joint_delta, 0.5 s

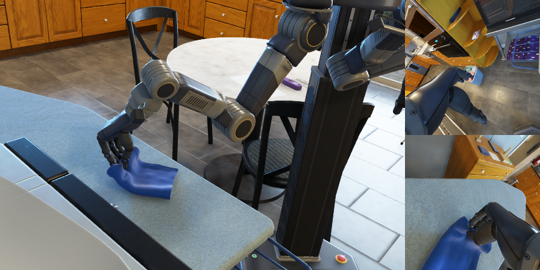R joints 63 41 -10 80 -14 -97 39, 322 -661 930, 1 11 -99, -13 -99 -11, 0, tips 15 35 124, 21 50 125, 3 48 126, -13 47 122, -28 49 109. L joints -83 74 46 99 -74 -98 -3, 425 -58 1133, 0 0 -100, -100 0 0, 96, tips 15 12 123, 21 -106 124, 4 -106 125, -13 -107 122, -28 -104 102. Torso joints 602. Camera 1153 -529 1479, -87 6 -48, 3 100 8

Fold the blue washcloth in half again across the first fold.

R459417447652400472547500t504530487i498484493m502490495r500500500l500500500 L500500500499500500501500
